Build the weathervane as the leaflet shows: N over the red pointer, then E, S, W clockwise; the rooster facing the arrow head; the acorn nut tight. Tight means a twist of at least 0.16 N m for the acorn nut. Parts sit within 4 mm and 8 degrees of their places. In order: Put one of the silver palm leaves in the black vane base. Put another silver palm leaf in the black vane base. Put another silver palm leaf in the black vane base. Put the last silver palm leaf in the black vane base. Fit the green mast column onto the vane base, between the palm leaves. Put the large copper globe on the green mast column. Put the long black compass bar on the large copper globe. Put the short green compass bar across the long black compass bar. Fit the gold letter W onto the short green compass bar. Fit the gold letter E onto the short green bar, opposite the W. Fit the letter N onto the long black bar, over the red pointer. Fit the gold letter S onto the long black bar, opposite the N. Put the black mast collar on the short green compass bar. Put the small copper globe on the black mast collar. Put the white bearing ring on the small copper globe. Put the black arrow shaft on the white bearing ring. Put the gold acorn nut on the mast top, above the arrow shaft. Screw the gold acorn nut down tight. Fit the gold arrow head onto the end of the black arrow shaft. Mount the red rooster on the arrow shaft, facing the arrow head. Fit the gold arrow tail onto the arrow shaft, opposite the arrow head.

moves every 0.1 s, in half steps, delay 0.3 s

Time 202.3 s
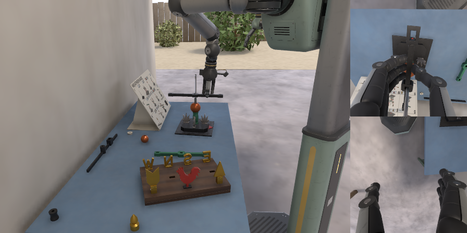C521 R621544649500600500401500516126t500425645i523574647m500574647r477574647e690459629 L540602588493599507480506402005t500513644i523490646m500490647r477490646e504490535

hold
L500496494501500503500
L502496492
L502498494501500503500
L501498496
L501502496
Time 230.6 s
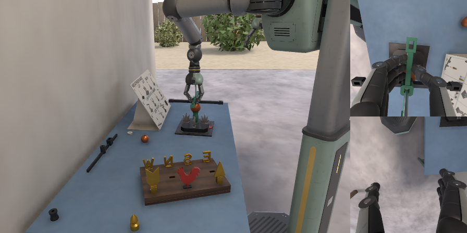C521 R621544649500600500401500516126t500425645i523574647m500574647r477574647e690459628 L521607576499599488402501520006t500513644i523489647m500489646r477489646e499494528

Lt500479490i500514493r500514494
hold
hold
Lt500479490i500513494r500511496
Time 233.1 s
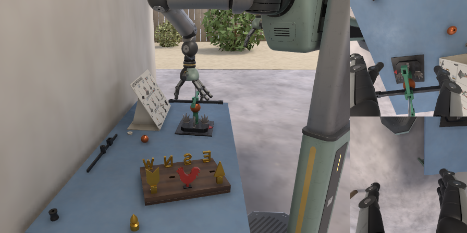C521 R621544649500600500401500516126t500425645i523574647m500574647r477574647e690459629 L512596552499600494409502542109t500565646i523402633m500438647r477398630e484485499

L463498417496528499500t500494500m500511500e491508415
L463504417496528499500t500494500m500512500e497502424
L464506420498528499500t500493500m500512500e502510421
L463508424498528499500t500492500m500510500e505518418
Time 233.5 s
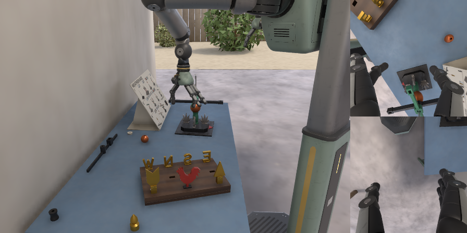C521 R621544649500600500401500516126t500425645i523574647m500574647r477574647e690460628 L504597534499600492421504561087t500555645i523402633m500450647r477398630e482485480

L462516421498528499500t500491500m500505500
L459520422497526501500t500491500m500505500
L457526428499526502500t500491500m500505500
Re495498503 L455530429500526500500t500491500m500505500e519524431
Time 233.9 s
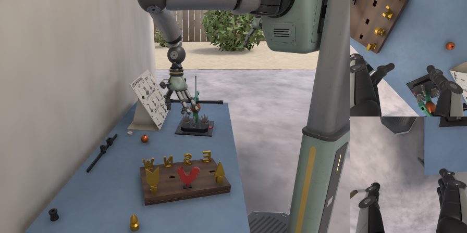C521 R621544649500600500401500516126t500425645i523574647m500574647r477574647e690460628 L495599517498599490436506576067t500548645i523402633m500463647r477398630e483488461

L457532430500526500500t500490500m500504500e523522434
L459532429499526502500t500496499i500496496m500507499r500500499
L457532430499528502500t500489497i500498499m500520495r500502502
L458530433500528500500t500498500i500495496m500502500r500499499
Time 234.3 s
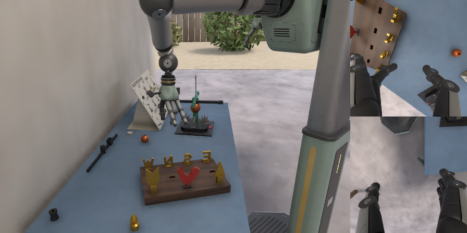C521 R621544649500600500401500516126t500425645i523574647m500574647r477574647e690460629 L485605501496599490452506587053t500539645i523402633m500468647r477398630e487492445

L458532433500524500500t500496500m500497501r500497497
L459536435502522501500t500497501
L467542444502516501500m500497501r500496497
L474544454499508502500r500497498
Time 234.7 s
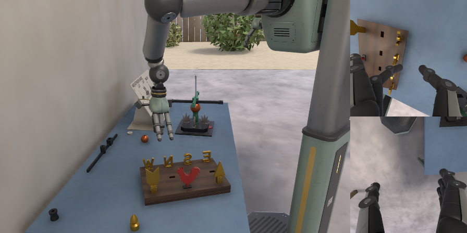C521 R621544649500600500401500516126t500425645i523574647m500574647r477574647e690460629 L476612486494599491471507595035t500531644i523399631m500478645r477400632e492494435

L484534470t500499500r500497497
L493520483r500499499e501512503
L498508493
Lr500497498
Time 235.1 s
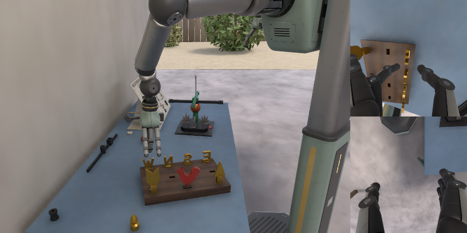C521 R621544649500600500401500517126t500425645i523574647m500574647r477574647e690460629 L469622474493599492480507598038t500528645i523397629m500473647r477398630e493495433

hold
Lr500499499
hold
hold
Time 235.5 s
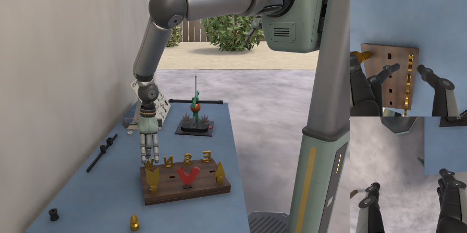C521 R621544649500600500401500516126t500425645i523574647m500574647r477574647e690460629 L468624473493599492480507598038t500528645i523397629m500473647r477398630e493496433

L503498503
hold
hold
hold
L502500501t500499500m500501500
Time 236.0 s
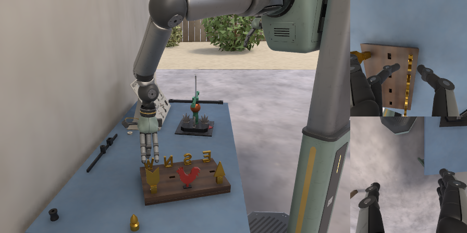C521 R621544649500600500401500516126t500425645i523574647m500574647r477574647e690460629 L468624473493599492480506598038t500528645i523397629m500473647r477397629e493496433

L503504499
L504508499
L504510499
L503510499t500499500m500502500
L501510498t500495499i500501501m500508498r500502502
